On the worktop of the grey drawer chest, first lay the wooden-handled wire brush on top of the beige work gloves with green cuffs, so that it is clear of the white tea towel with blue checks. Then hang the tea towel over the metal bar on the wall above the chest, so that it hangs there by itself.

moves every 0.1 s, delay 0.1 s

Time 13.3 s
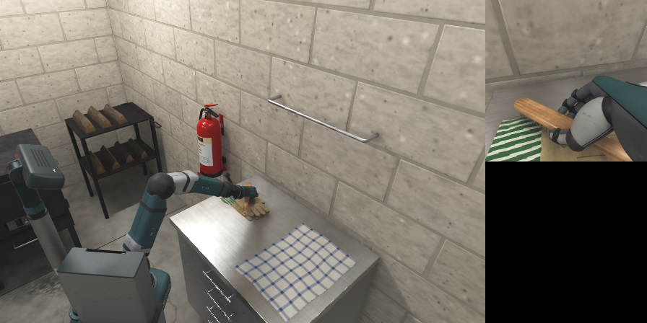C533 R504758570495577564600501508023t516526624i522566626m504562625e424675478

hold
R500500500
hold
hold
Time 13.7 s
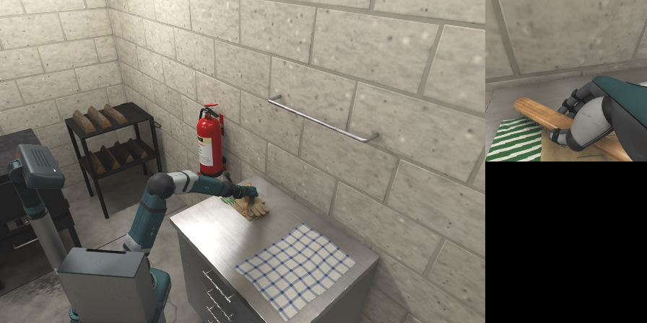C533 R504758570494577564600501508024t516526624i522566626m504562625e424675478

hold
Rt502519495i499486495m501495498
Rt501506499i499495499m500498500
Rt500499500i500501500m500501500
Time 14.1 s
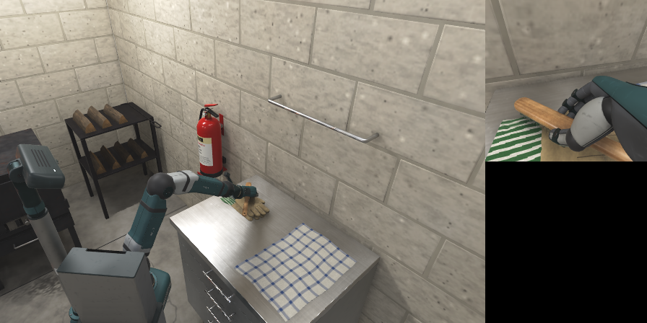C533 R504758570494577564600501508024t516525624i522566626m504562625e424675478

Rt500497500i500503500m500503500
Rt500495500i500505500m500505500
R500500500t500485499i500515499m500518499
Rt499489500i500513500
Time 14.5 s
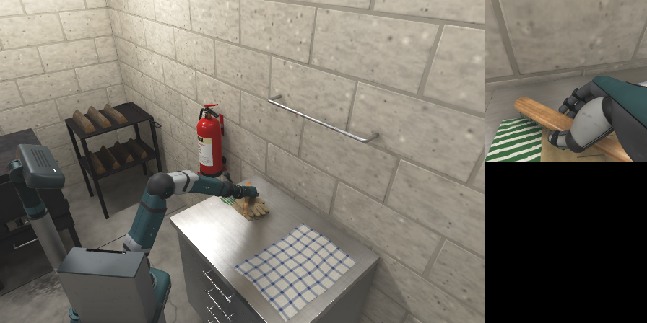C533 R504758570494577564600501508033t516521624i521571626m504567626e424675478

Rt499494500i500507500m500511500
Rt499500500m500503500
Rt500501500
hold
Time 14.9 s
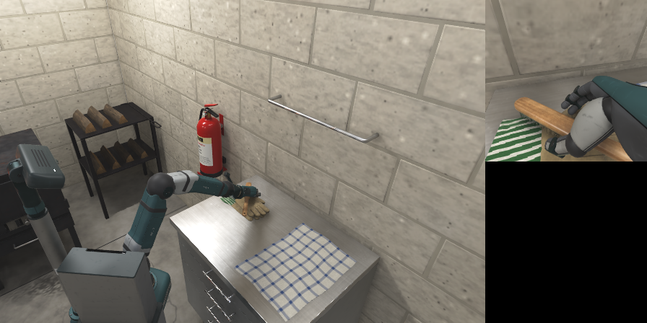C533 R504758570494577564600501508054t515512624i521581626m504581625e424675478

hold
R500488500
R500475499
R500465497
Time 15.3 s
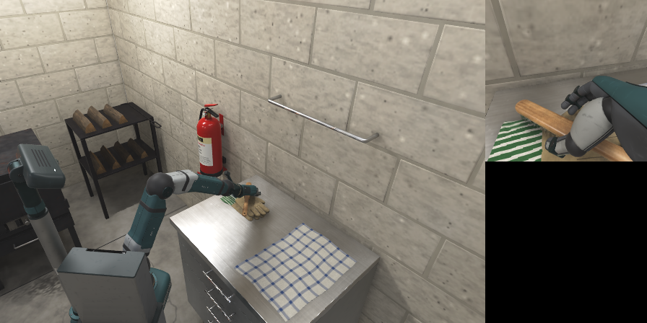C533 R504754570494577564600501508053t515513624i521581626m504581625e424675477

R501463492498500499500
R503469477496500498500
R505479462493500497500
R507490453492500497500
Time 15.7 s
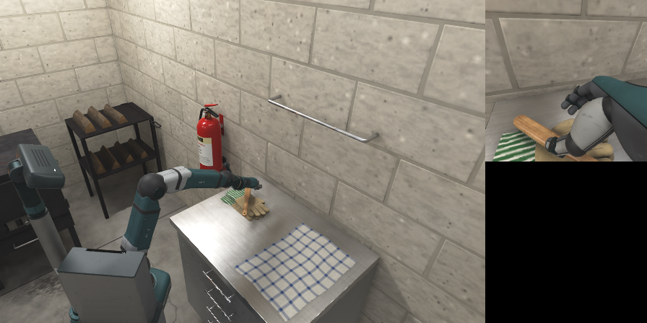C533 R504742566496579562600500508053t515513624i521581626m504581625e419671471

R508498450491501497500
R508502449491501497500
R507502449491501497500
R508502448490501498500
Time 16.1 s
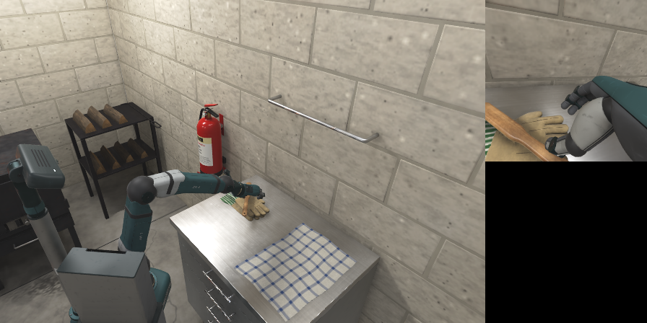C533 R508740542501586550600495507053t515513624i521581626m504581625e413667462

R508502448490501498500
R508502448491502499500
R509502447491502499500
R509502447491502499500
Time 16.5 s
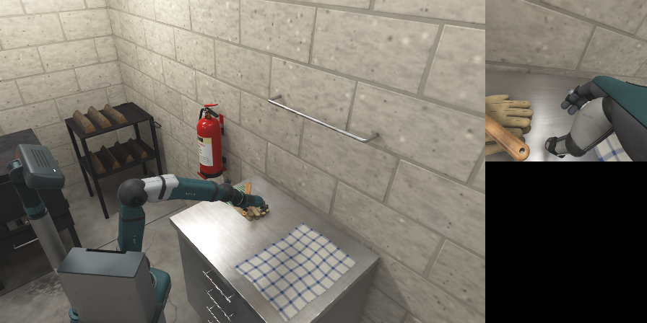C533 R511741520504592539600493505053t515513624i521581626m504581625e408666456

R509502447491502500500
R509501447491502500500
R509502446491502501500
R509503446491503501500
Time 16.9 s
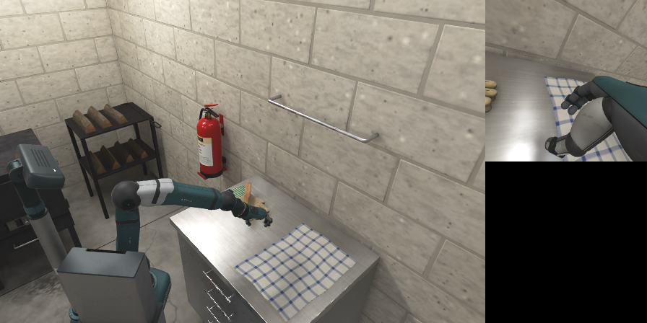C533 R514742498506596526600493503053t515513624i521581626m504581625e404665452

R509503446491503501500
R509503446491502501500
R509504446491502502500
R509511448492502502500
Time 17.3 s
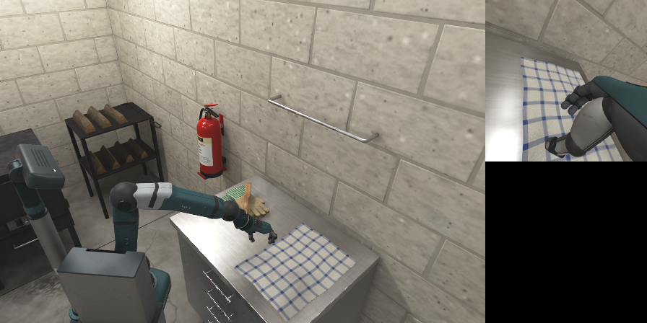C533 R517743476505599514600495500053t515513624i521581626m504581625e403665450

R508519451493502502500
R507528457493502502500
R506535465494501502500
R504537475496500502500
